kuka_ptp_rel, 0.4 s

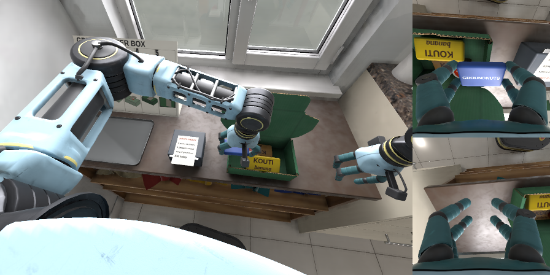R joints 40 75 -41 123 77 -92 -54, 410 -314 872, 9 1 -100, -10 99 0, 34, tips 18 -25 131, 19 25 131, -19 25 131, -19 -25 131. L joints 92 18 -100 108 79 -83 14, 408 5 856, 17 5 -98, -22 97 1, 78, tips 18 48 131, 19 -47 131, -19 -47 131, -19 48 131. Torso joints 633. Base. Head 17 56. Camera 121 19 1320, 53 17 -83, 29 -96 0

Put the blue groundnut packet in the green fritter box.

R: PTP_REL {A1 0.23, A2 -0.06, A3 0.12, A4 0.08, A5 0.16, A6 -0.33, A7 0.10}
R: GRIP(33.9)
L: PTP_REL {A1 -1.99, A2 -15.99, A3 0.93, A4 -17.84, A5 0.93, A6 0.13, A7 -3.79}
L: GRIP(63.5)
SET_torso({t1 -1.7})
